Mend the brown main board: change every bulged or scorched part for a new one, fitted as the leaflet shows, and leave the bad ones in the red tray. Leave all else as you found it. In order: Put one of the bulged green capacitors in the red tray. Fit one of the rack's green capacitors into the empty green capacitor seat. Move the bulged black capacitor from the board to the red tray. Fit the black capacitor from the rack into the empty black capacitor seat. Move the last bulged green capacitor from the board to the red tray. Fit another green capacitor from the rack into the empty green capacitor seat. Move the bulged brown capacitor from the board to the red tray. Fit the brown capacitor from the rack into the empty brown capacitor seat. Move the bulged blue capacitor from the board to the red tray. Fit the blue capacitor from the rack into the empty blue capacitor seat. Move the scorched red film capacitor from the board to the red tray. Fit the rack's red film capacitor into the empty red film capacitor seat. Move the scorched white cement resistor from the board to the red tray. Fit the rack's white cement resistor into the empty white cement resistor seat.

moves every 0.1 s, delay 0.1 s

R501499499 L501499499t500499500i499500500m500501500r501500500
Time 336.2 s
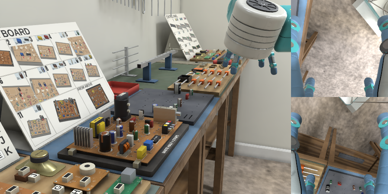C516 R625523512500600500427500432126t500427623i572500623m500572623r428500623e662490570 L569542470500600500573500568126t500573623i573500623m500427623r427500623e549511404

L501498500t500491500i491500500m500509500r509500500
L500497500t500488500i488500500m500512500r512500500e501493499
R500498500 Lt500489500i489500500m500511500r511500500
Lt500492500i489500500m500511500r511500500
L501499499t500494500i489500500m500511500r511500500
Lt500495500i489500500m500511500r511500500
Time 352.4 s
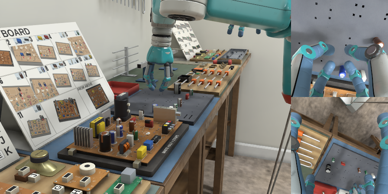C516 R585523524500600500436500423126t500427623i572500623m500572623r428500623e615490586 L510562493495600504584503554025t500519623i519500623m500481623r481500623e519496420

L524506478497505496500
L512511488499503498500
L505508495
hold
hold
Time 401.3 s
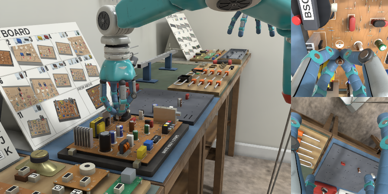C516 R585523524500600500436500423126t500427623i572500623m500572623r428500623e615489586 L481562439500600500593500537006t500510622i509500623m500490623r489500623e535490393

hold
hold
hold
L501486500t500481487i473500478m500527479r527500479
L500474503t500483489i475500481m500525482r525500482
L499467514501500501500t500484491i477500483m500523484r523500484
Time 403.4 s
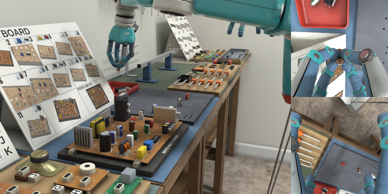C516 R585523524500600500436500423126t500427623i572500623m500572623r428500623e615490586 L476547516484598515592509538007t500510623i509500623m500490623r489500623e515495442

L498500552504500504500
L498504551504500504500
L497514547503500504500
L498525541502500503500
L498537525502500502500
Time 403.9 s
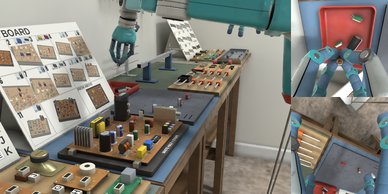C516 R585523524500600500436500423126t500427623i572500623m500572623r428500623e615489586 L474550544478595521591513539007t500510623i509500623m500490623r489500623e518499468

L499544509i481501488m499519488r519501488
L499540500i481501488m499519488r519501488
L501529500i481501488m499519488r519501488
L501514500i481501488m499519488r519501488
L501504499500500501500
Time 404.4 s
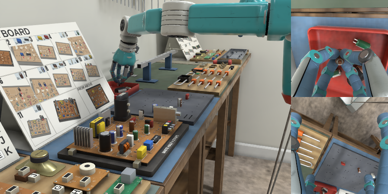C516 R585523524500600500436500423126t500427623i572500623m500572623r428500623e615489586 L474571551476595522591514539007t500510623i510500623m500490623r489500623e521511476

hold
hold
L501497500t500491495i485501491m499515491r515501491
Lt500497499i495500498m500505498r505500498
Lt500501500i501500500m500499500r499500500
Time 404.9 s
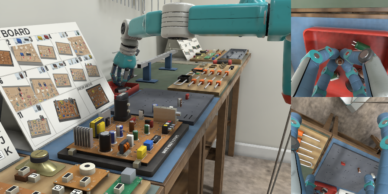C516 R585523524500600500436500423126t500427623i572500623m500572623r428500623e615489586 L474572551475594522591515539007t500510623i510500623m500489623r489500623e521512476

L500498499t500502500i502500500m500498500r498500500
L500497499t500503499i503500499m500497499r497500499
L501494499t500504499i504500499m500496499r496500499
L501487499t500506500i507500500m500494500r494500500
L503481498r496500501
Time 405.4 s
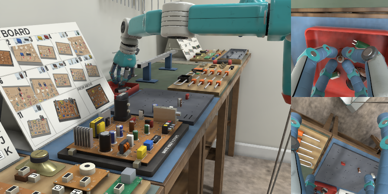C516 R585523524500600500436500423126t500427623i572500623m500572623r428500623e615489586 L474571551475594522591515539016t500515622i514500623m500485623r485500622e521511476

L511479489499500498500
L520481476497500497500e490479470
L528486467496500496500e489481462
L533492463496500495500e490487461
L534496462496500495500e493489460
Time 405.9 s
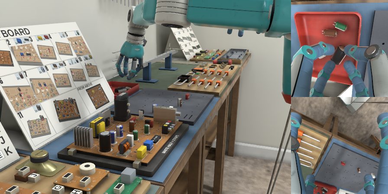C516 R585523524500600500436500423126t500427623i572500623m500572623r428500623e615489586 L484562540480596518592512538024t500519623i519500623m500481623r482500623e517502464

L534497461496500495500
L535496461496500495500
L536497461495500494500
L535497463495500494500
L534497463495500495500
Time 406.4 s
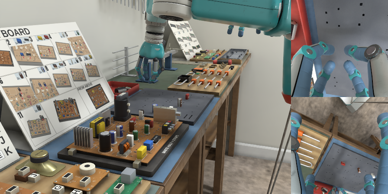C516 R585523524500600500436500423126t500427623i572500623m500572623r428500623e615489586 L502561519488599510592507537024t500519623i519500623m500481623r482500623e515497444

L534496462495500495500
L534496462495500494500
L532497463496500495500e507490473
L529500465496500495500
L521506476
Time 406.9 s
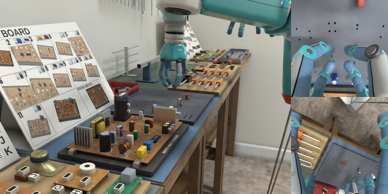C516 R585523524500600500436500423126t500427623i572500623m500572623r428500623e615490586 L520560498497600502593502537024t500519623i519500623m500481623r482500623e517493428

L512511487498500498500
L505508495
hold
hold
hold
L500505500
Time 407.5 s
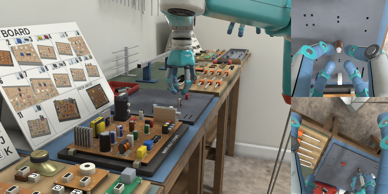C516 R585523524500600500436500423126t500427623i572500623m500572623r428500623e615490586 L525564493500600500593500537024t500519623i519500623m500481623r482500623e518494423

L500513500
L500516500
L500514501
L500507500
hold
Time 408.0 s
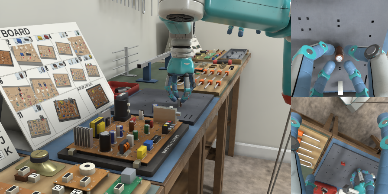C516 R585523524500600500436500423126t500427623i572500623m500572623r428500623e615490586 L525571494500600500593500537024t500519623i519500623m500481623r482500623e517497424

hold
hold
Lt500496501i494500500m500505500r505500500
hold
Lt500495500i494500500m500505500r506500500
Lt500494500i494500500m500506500r506500500
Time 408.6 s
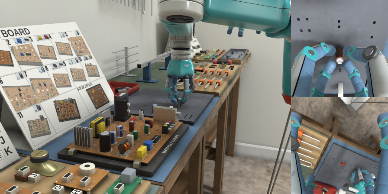C516 R585523524500600500436500423126t500427623i572500623m500572623r428500623e615490586 L525572493500600500593500537019t500516624i516500624m500484623r484500623e517497424

Lt500494500i494500500m500506500r506500500
Lt500494500i494500500m500506500r506500500
Lt500497498i494500497m500505497r505500497
Lt500492494i487500492m500512492r513500492
Lt500487491i480500487m500519487r519500487
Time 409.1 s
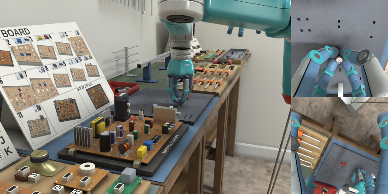C516 R585523524500600500436500423126t500427623i572500623m500572623r428500623e615490586 L525571493500600500593500537009t500511625i511500625m500488625r489500625e517497424

L501499500t500486491i479500486m500520487r521500486
L501496500t500487492i480500487m500519488r520500487
L501491499
L500486499
L500483499
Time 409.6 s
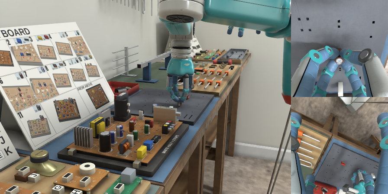C516 R585523524500600500436500423126t500427623i572500623m500572623r428500623e615490586 L525570493500600500593500537007t500510623i510500623m500490623r490500623e517497424

L500486500
L501492500
hold
hold
hold
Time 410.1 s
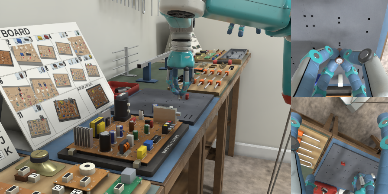C516 R585523524500600500436500423126t500427623i572500623m500572623r428500623e615490586 L525565493500600500593500537007t500510623i510500623m500490623r490500623e518495423

L497489495
L493480489
L485479479
L476483469
L471489462
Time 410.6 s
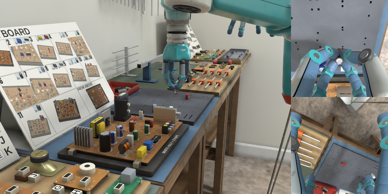C516 R585523524500600500436500423126t500427623i572500623m500572623r428500623e615490586 L520559487500600500593500537007t500510623i510500623m500490623r490500623e520492417

L469494460
L468497460
L469498459500499501500
L470499459
L470498460
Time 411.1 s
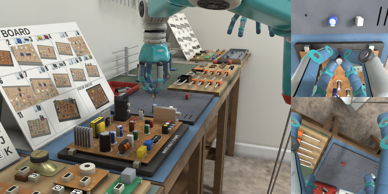C516 R585523524500600500436500423126t500427623i572500623m500572623r428500623e615490586 L502557465499600500593500538007t500510623i510500623m500490623r490500623e530490400

L470498460500500500500
L469499460
L470501460
L473504463
L482511475
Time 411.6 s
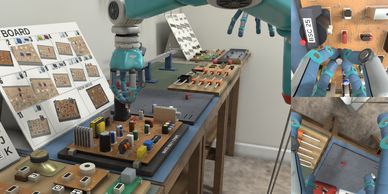C516 R585523524500600500436500423126t500427623i572500623m500572623r428500623e615490586 L485558443500600500593500538007t500510623i510500623m500490623r490500623e536489393

L491517488
L497517496501500501500
L500513499e498499502
L501506500
hold
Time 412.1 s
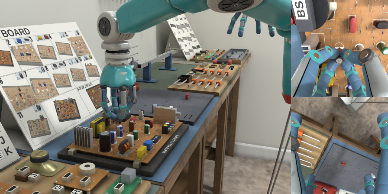C516 R585523524500600500436500423126t500427623i572500623m500572623r428500623e615489586 L481566438499600501593500538007t500510623i510500623m500490623r490500623e535490393

hold
hold
L501499500
L501501500500499500500
L501502500t500488493i479500486m500519489
L500501500
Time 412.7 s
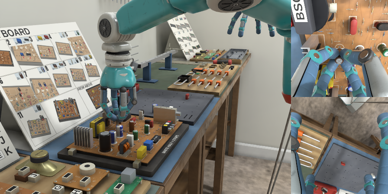C516 R585523524500600500436500423126t500427623i572500623m500572623r428500623e615489586 L482567438499600501592500538007t500510623i510500623m500490623r490500623e535490393

L500501500
L501502499
L501501499
hold
hold
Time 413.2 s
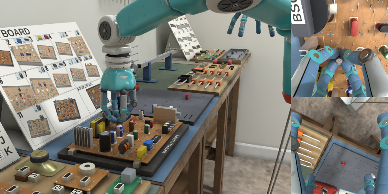C516 R585523524500600500436500423126t500427623i572500623m500572623r428500623e615489586 L482568438499600501592500538007t500510623i510500623m500490623r490500623e534490394

L500502499
L500503499
L501504499
L501505499
L501505499
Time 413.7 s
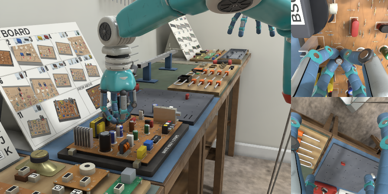C516 R585523524500600500436500423126t500427623i572500623m500572623r428500623e615489586 L481569438499600502592500538007t500510623i510500623m500490623r490500623e534490394

hold
L500501499
L500499499
L500498499
L500497499
hold
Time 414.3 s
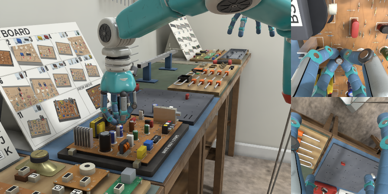C516 R585523524500600500436500423126t500427623i572500623m500572623r428500623e615489586 L481569438499600501592500538007t500510623i510500623m500490623r490500623e534491394

hold
Lt500494497i489500494m500510495r510500495
L500498499t500499500i499500500m500501500r501500500
Lt500501500i501500500m500499500r499500500
Lt500502500i502500500m500497500r498500500
L500498499t500503499i503500499m500496499r497500499
L501495500t500506499i506500499m500494499r494500499
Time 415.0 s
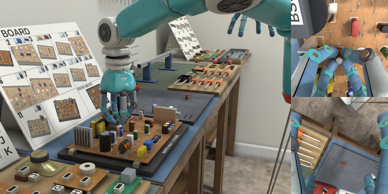C516 R585523524500600500436500423126t500427623i572500623m500572623r428500623e615489586 L481569438499600501592500538011t500512623i513500624m500488623r488500624e534491394

L501485500t500506500m500495500
L501476497t500503500
L503473483499498499500
L504475471499496499500
L504490473499496500500
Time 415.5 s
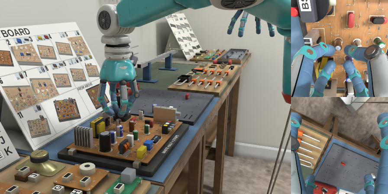C516 R585523524500600500436500423126t500427623i572500623m500572623r428500623e615489586 L482561435500600501592500540023t500518623i518500623m500482623r482500623e537488391

L503506483
L501508493
L500502498
hold
hold
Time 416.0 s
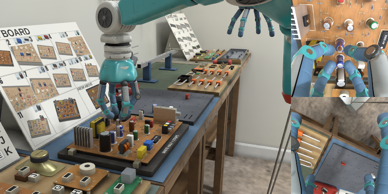C516 R585523524500600500436500423126t500427623i572500623m500572623r428500623e615489586 L483561427500600500590500543023t500518623i518500623m500482623r482500623e541487388

L501508500
L501517500
L500519499
L500516499
L501509500
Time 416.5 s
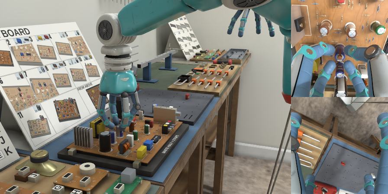C516 R585523524500600500436500423126t500427623i572500623m500572623r428500623e615489586 L483568427500600500590500543023t500518623i518500623m500482623r482500623e539488389

hold
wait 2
Lt500496500i495500500m500505500r504500500
hold
Lt500496500i495500500m500505500
Lt500496500i495500500m500505500r504500500
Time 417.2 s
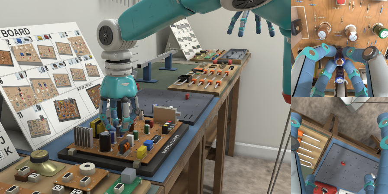C516 R585523524500600500436500423126t500427623i572500623m500572623r428500623e615489586 L483570427500600500590500543016t500515623i515500623m500486623r485500623e539489389

Lt500496500i495500500m500505500r504500500
Lt500501500i495500500m500500499r502500500
L500497499t500493496i488500493m500513493r511500494
L500494499t500484490i478500484m500524484r522500485
L500489499t500481488i474500480m500527481r526500481
L501484500t500481487i473500479m500528479r527500480
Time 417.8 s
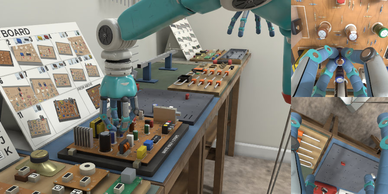C516 R585523524500600500436500423126t500427623i572500623m500572623r428500623e615489586 L483570427500600500590500543010t500512622i511500623m500488623r487500623e539489389

L501481500t500480487i472500478m500529478r528500479
L501483500r528500480
L500487500i472500479
hold
hold
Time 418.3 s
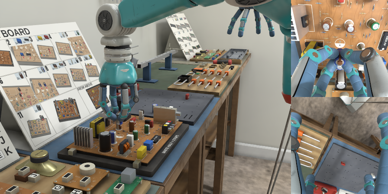C516 R585523524500600500436500423126t500427623i572500623m500572623r428500623e615489586 L483562427500600500590500543009t500511622i511500622m500489622r488500622e541487388

hold
hold
L500486502t500482488i474500480m500527480r526500481
L500474507t500484490i476500483m500525483r524500484
L498468521501499501500t500485491i478500485m500523485r522500486
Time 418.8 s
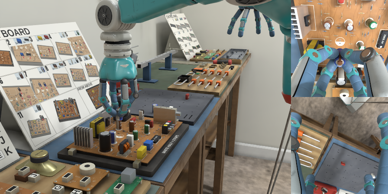C516 R585523524500600500436500423126t500427623i572500623m500572623r428500623e615489586 L482558428500600500590500543009t500511622i511500622m500489622r488500622e541487388

L496470536502499502500t500486492i479500486m500522486r521500487
L495479547503500503500i480500487m500521487r520500488
L495489552503500503500t500487492m500520487r519500488
L495495554503500503500t500487493i481500488m500520488r519500489e478502526
L495497555503500504500t500488493e478502529
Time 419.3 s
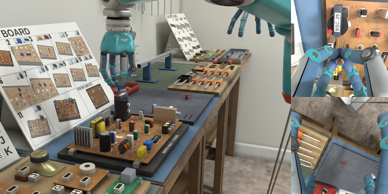C516 R585523524500600500436500423126t500427623i572500623m500572623r428500623e615489586 L480548451495600504590502544010t500512622i511500623m500489623r488500622e534488395

L495497555503500504500m500519488r518500489
L495500554503500503500
L494500554503500504500
L494499554503500504500i482500489m499519489
L494498554503500504500
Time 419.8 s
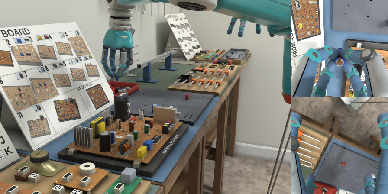C516 R585523524500600500436500423126t500427623i572500623m500572623r428500623e615489586 L476548481489599509590506544010t500512622i511500623m500489623r488500622e522491413

L495498553503500504500
L495498553503500504500
L495497553503500504500
L495498553503501504500
L496499554503500503500e499502548
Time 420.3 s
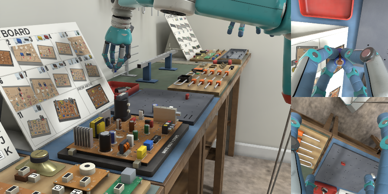C516 R585523524500600500436500423126t500427623i572500623m500572623r428500623e615489586 L473548511482597514589510544010t500512622i511500623m500488623r488500622e516494436

L495500554504500504500
L495502553503500504500
L495513549503500504500
L496523543503500503500
L497537527
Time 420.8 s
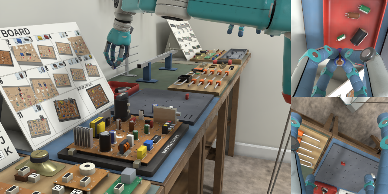C516 R585523524500600500436500423126t500427623i572500623m500572623r428500623e615489586 L470552540477595520589513545010t500512622i511500623m500488623r488500622e517498464

L499544511501500502500t500488494m499519489
L500540502m499519489
L501529500m499519489
L502515500m499519489
L501503499
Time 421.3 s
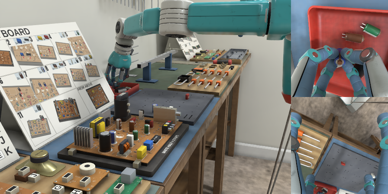C516 R585523524500600500436500423126t500427623i572500623m500572623r428500623e615489586 L470572546475595520588514545010t500512623i511500623m500488623r488500622e520510473

hold
hold
hold
hold
hold
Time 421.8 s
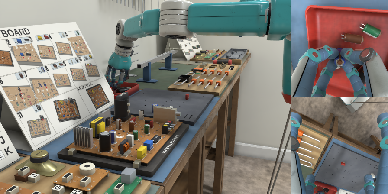C516 R585523524500600500436500423126t500427623i572500623m500572623r428500623e615489586 L469572545475595521588514545010t500512623i511500623m500488623r488500622e519510472

hold
hold
hold
hold
Lt500490495i485500492m499515492r515500492
L500497500t500496498i494500497m500506497r506500497
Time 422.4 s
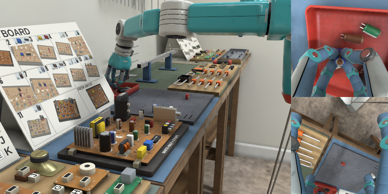C516 R585523524500600500436500423126t500427623i572500623m500572623r428500623e615489586 L470572545475595521588514545010t500512623i511500623m500488623r488500622e519510472

Lt500501500i501500500m500499500r499500500
Lt500502500i502500500m500498500r498500500
L501497499t500503500i503500500m500497500r497500500
L501495500t500504500i503500500m500497500r496500500
L501488500t500506500i507500500m500494500r494500500
L502481498r496500500
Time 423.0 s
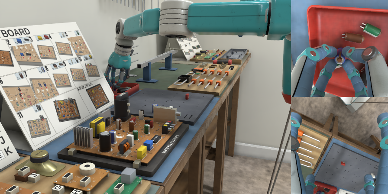C516 R585523524500600500436500423126t500427623i572500623m500572623r428500623e615489586 L469571545475595521588514545017t500516623i515500623m500485623r484500623e519510473

L507479486499500498500
L514481473497500497500m500498500r499500500
L520486463497500496500
L523492458497500495500
L524495456496500495500
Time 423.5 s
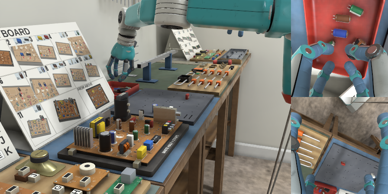C516 R585523524500600500436500423126t500427623i572500623m500572623r428500623e615489586 L475563535478596518589512544027t500520623i520500623m500480623r480500623e516502460

L524495455495500495500
L524496454495500494500
L524497454496500494500
L525497455496500494500
L525496455496500495500
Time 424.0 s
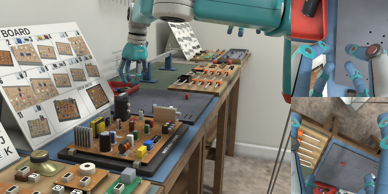C516 R585523524500600500436500423126t500427623i572500623m500572623r428500623e615489586 L488561511487599510590507544027t500520623i521500623m500480623r480500623e515497436

L524497454496500495500e510490463
L523497454496500495500e512490465
L522497456496500495500e513492467
L521500460496500495500e513494471
L515506472497500496500
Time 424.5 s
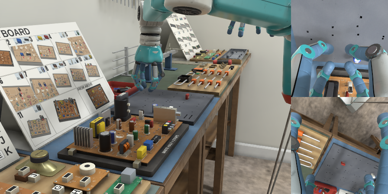C516 R585523524500600500436500423126t500427623i572500623m500572623r428500623e615489586 L501560486496600503590502543027t500520623i521500623m500480623r480500623e521492415

L508511485498500498500
L503507495
hold
L501498500
hold
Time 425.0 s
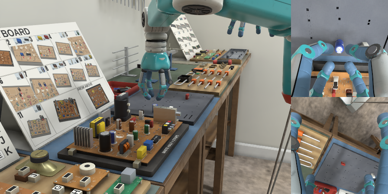C516 R585523524500600500436500423126t500427623i572500623m500572623r428500623e615489586 L505564478500600500590500543027t500520623i521500623m500480623r480500623e523492410

L500500500
L500506500
L500512500
L500515500
L501514499
L501507499
